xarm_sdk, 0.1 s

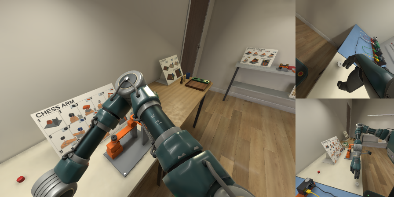R 322 121 842, 0 -1 -100, -13 99 -1, 49, tips 15 15 125, 23 79 126, 6 79 125, -10 40 66, -21 39 60. Base. Head -44 33. Camera 118 -63 1368, 60 -59 -54, -70 -72 0
arm.set_servo_cartesian([322.4, 120.9, 841.7, -179.6, 0.0, -172.4])
arm.set_gripper_position(431)
arm.move_thumb(15.0, 15.0, 124.6)
arm.move_index(23.3, 78.7, 125.6)
arm.move_middle(6.2, 78.7, 125.4)
arm.move_ring(-9.9, 39.8, 66.1)
arm.move_little(-21.1, 38.7, 60.0)
base.move(0.0, 0.0, 0.0)
head.move(-44.1, 32.6)

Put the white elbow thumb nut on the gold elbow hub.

arm.set_servo_cartesian([309.2, 160.6, 827.0, -180.0, 0.3, -172.6])
arm.set_gripper_position(432)
arm.move_thumb(14.9, 15.0, 124.6)
arm.move_index(23.2, 78.9, 125.5)
arm.move_middle(6.2, 78.5, 125.4)
arm.move_ring(-9.9, 39.9, 66.1)
arm.move_little(-20.8, 38.6, 60.0)
base.move(0.0, -0.1, 0.0)
head.move(-44.0, 32.7)
